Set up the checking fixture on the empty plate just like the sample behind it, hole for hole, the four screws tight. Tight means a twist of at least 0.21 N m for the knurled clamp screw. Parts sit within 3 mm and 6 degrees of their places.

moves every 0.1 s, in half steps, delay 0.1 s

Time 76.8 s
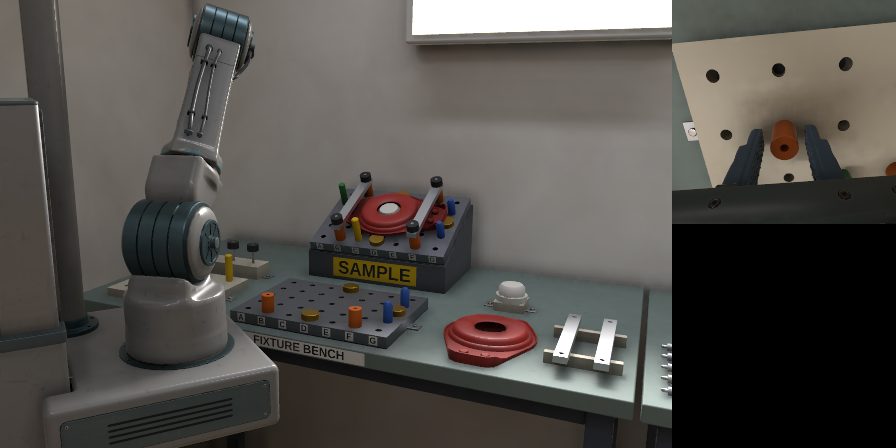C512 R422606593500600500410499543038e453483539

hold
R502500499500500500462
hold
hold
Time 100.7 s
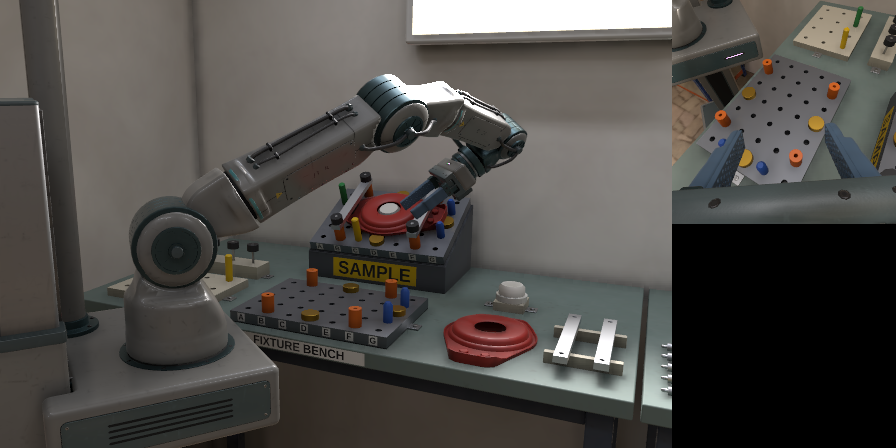C512 R536563566421561490487499599076e522513509

hold
hold
R508510494504494495500
R519522489507486490500
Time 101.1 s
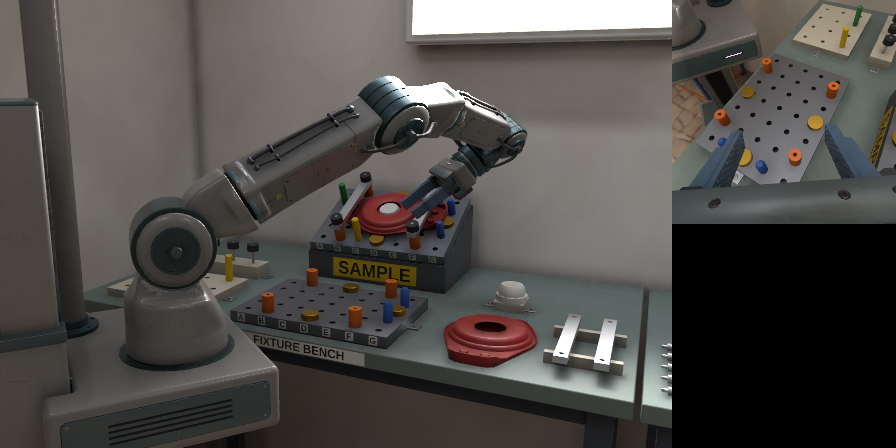C512 R537563566422562490485499599076e522514509

R533536484513478483500
R541544482515474479500
R546546481518474477500
R548546485518474477500
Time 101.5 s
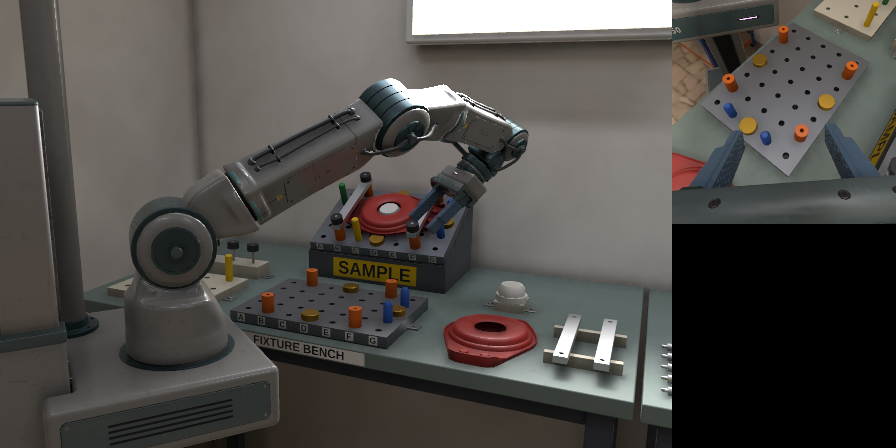C512 R546573562435575484466491594076e523515509

R552548487517472475500
R555548490517472475500
R557548493517472475500
R560546493517474475500
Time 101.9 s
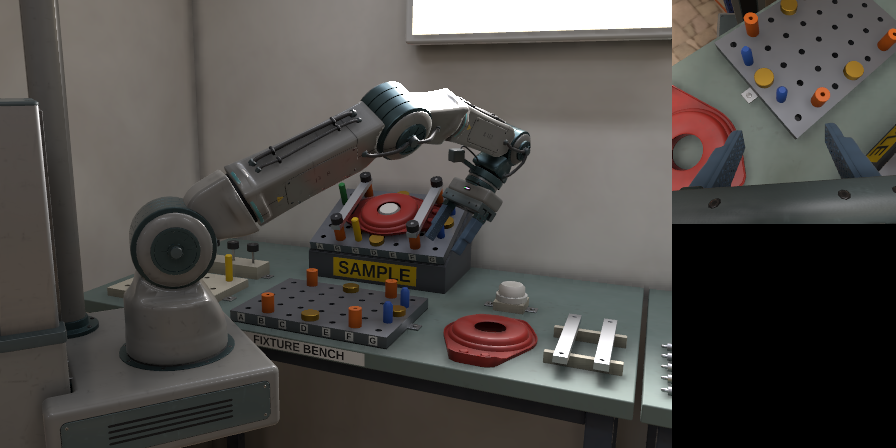C512 R557583560453586482447488584076e523516509

R560544498517474475500
R561540502518472477500
R561538505516472478500
R561536509517472475500
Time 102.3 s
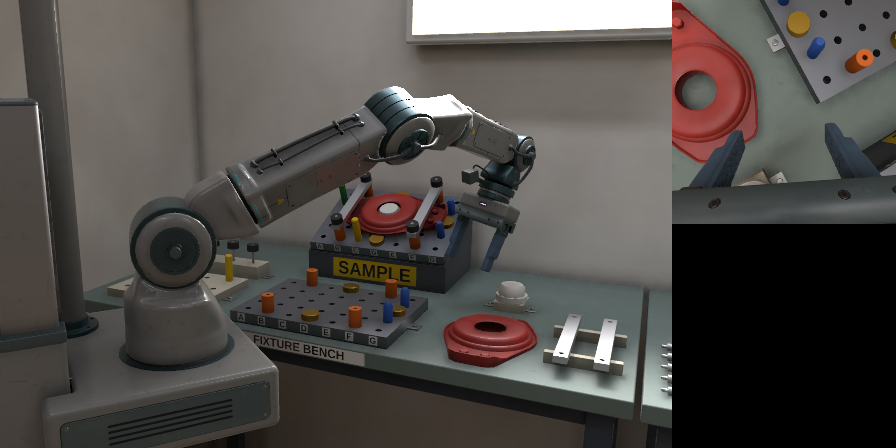C512 R568590561468593485432488572076e525519508

R561534512517474475500
R559528513517474475500
R559526519518474477500
R555520521518474477500
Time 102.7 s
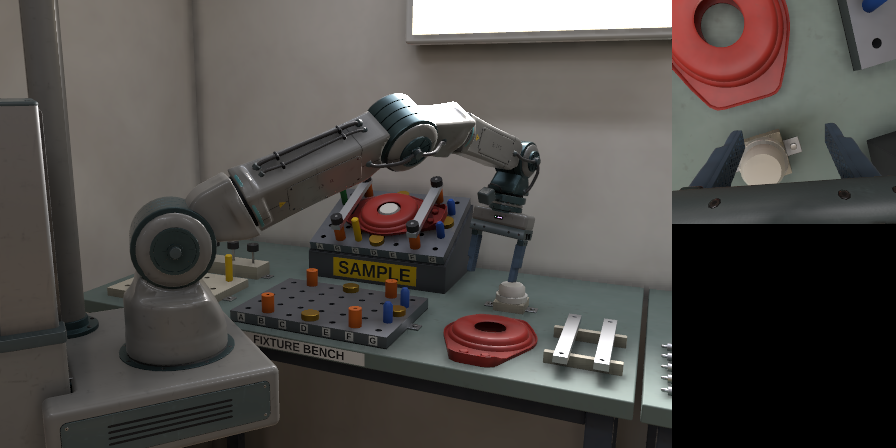C512 R582597564488599493417494555076e526521508

R549516519515476479500
R537510517511482485500e507510492
R525506514509488489500
R516504508507492492500
